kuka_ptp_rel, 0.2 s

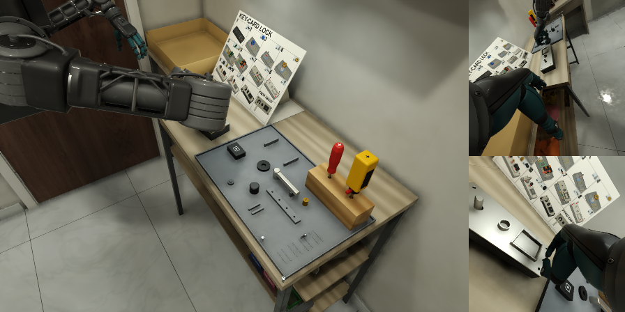R joints 74 31 -110 106 26 -71 85, 496 -78 63, 4 -18 -98, 99 16 1, 0, tips 17 34 107, 19 53 107, 6 43 68, -10 41 60. L joints -17 44 24 114 82 -88 -59, 375 396 153, 0 0 -100, -42 91 0, 96, tips 15 12 123, 21 -106 124, 4 -106 125, -13 -107 122. Torso joints 418. Base. Camera 93 -871 783, 37 60 -71, 85 -53 -1

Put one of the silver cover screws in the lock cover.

R: PTP_REL {A1 -0.15, A2 0.27, A3 -0.13, A4 0.42, A5 -0.33, A6 -0.13, A7 0.21}
